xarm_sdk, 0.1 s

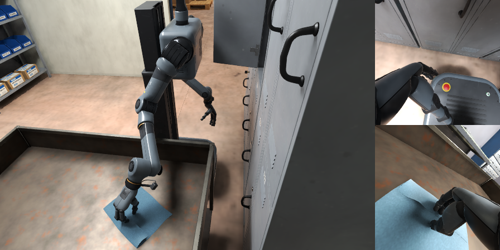R -63 -724 613, 0 -2 -100, -53 -85 2, 24, tips 17 27 123, 25 67 124, 6 67 124, -13 40 67. L 154 178 442, -32 -65 -69, -65 -38 66, 96, tips 17 13 122, 29 -106 123, 6 -107 125, -18 -107 121. Camera 328 -1198 1501, -18 77 -62, 98 19 -6
right.set_servo_cartesian([-62.9, -724.4, 612.9, 178.8, -0.5, -32.0])
right.set_gripper_position(209)
right.move_thumb(16.8, 27.0, 123.2)
right.move_index(25.3, 66.6, 124.0)
right.move_middle(5.6, 67.5, 123.9)
right.move_ring(-13.1, 40.2, 66.8)
left.set_servo_cartesian([153.5, 177.9, 441.6, 136.5, -17.7, -43.8])
left.set_gripper_position(850)
left.move_thumb(17.1, 12.6, 122.0)
left.move_index(29.1, -106.2, 123.4)
left.move_middle(5.6, -107.0, 124.6)
left.move_ring(-18.0, -107.0, 121.0)

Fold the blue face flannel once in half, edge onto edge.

right.set_servo_cartesian([-66.6, -729.5, 608.8, 179.2, -0.2, -32.0])
right.set_gripper_position(384)
right.move_thumb(17.8, 15.0, 123.2)
right.move_index(26.3, 79.6, 124.0)
right.move_middle(5.6, 78.5, 123.9)
right.move_ring(-13.1, 40.2, 66.9)
left.set_servo_cartesian([153.5, 177.5, 442.0, 136.6, -17.7, -43.8])
